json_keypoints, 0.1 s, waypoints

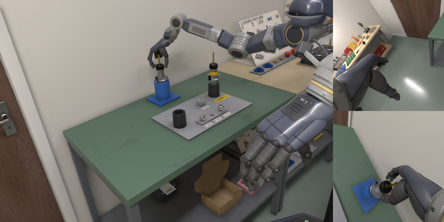R 522 -670 192, -1 0 -100, 85 -53 -1, 50, tips 15 14 125, 24 79 125, 6 79 125, -10 40 65, -21 39 59. L 504 318 328, 0 0 -100, -100 0 0, 96, tips 15 12 123, 21 -106 124, 4 -106 125, -13 -107 122, -28 -104 102. Base. Camera 743 647 660, -15 -86 -48, -97 22 -9
{"right": {"points": [523.9, -669.7, 312.2, 492.8, -651.6, 192.5, 552.0, -688.4, 191.9], "thumb": [15.1, 14.3, 124.6], "index": [23.7, 78.9, 125.5], "middle": [6.1, 79.3, 125.2], "ring": [-9.6, 39.6, 64.7], "little": [-21.2, 39.0, 58.7]}, "left": {"points": [504.8, 318.3, 447.8, 446.4, 318.3, 328.0, 562.4, 318.3, 327.6], "thumb": [15.0, 12.0, 123.1], "index": [21.1, -105.6, 124.2], "middle": [4.0, -106.2, 125.3], "ring": [-12.6, -106.9, 121.5], "little": [-28.1, -104.4, 102.2]}, "base": [0.0, 0.0, 0.000]}

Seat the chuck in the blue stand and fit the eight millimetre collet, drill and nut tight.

{"right": {"points": [523.1, -671.7, 312.5, 495.1, -669.0, 192.5, 551.6, -673.2, 192.6], "thumb": [15.2, 20.8, 124.3], "index": [23.5, 72.8, 125.5], "middle": [6.1, 73.6, 125.2], "ring": [-9.8, 40.0, 65.8], "little": [-20.7, 39.1, 59.5]}, "left": {"points": [504.7, 318.8, 447.3, 446.4, 318.8, 327.4, 562.4, 318.8, 327.1]}, "base": [-0.2, -0.3, 0.001]}
